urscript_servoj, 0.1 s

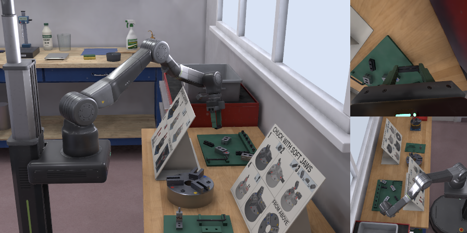R joints -39 71 42 -17 74 75, 674 332 55, 9 -29 -95, 52 83 -21, 55. Torso joints 525. Base. Camera 333 -1647 805, 6 94 -33, 100 -6 1
servoj([-0.6746, 1.2441, 0.7316, -0.2967, 1.2959, 1.3120])
rq_move(128)
set_torso([0.525])
set_base([0.000, 0.000, 0.0000])

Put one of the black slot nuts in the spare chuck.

servoj([-0.6138, 1.1591, 0.8475, -0.2927, 1.2923, 1.3071])
rq_move(151)
